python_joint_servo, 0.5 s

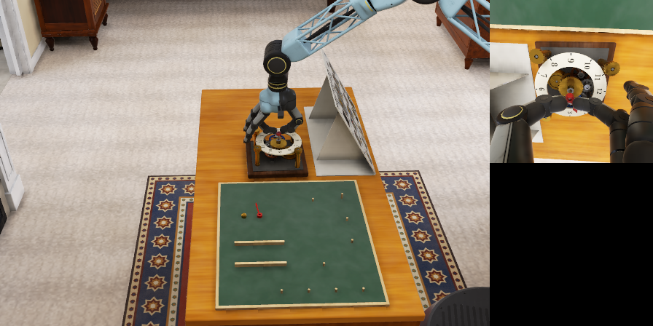R joints 24 57 22 77 -29 53 -6, 839 -182 116, -1 -7 -100, 98 22 -3, 8, tips 0 -19 157, 30 101 173, 0 12 160, -30 100 173. Torso joints 604. Camera 600 1388 1205, 17 -78 -61, -98 -21 -1
arm.servo_j([0.422, 0.992, 0.376, 1.335, -0.498, 0.916, -0.108])
arm.gripper.move(0.008)
arm.move_thumb(0.000, -0.019, 0.157)
arm.move_index(0.030, 0.101, 0.173)
arm.move_middle(0.000, 0.012, 0.160)
arm.move_ring(-0.030, 0.100, 0.173)
torso.move(0.604)

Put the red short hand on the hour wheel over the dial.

arm.servo_j([0.417, 0.937, 0.345, 1.452, -0.539, 0.744, -0.042])
arm.gripper.move(0.000)
arm.move_thumb(0.000, -0.015, 0.156)
arm.move_middle(0.000, 0.007, 0.158)
arm.move_ring(-0.030, 0.100, 0.174)
